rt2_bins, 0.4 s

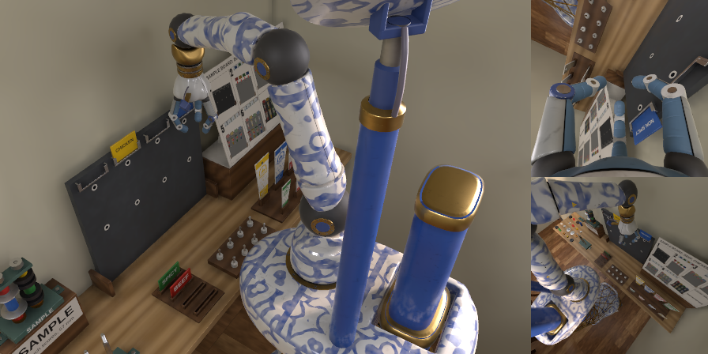R 472 -105 377, 2 -2 -100, 100 -5 3, 44, tips 0 -30 146, 26 15 147, -26 15 147. Base. Camera -204 691 1088, 39 -65 -65, -86 -51 0

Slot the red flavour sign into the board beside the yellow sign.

0 114 172 88 129 129 129 177 128 128 128 128 128 128 128 128 128 128 128 128
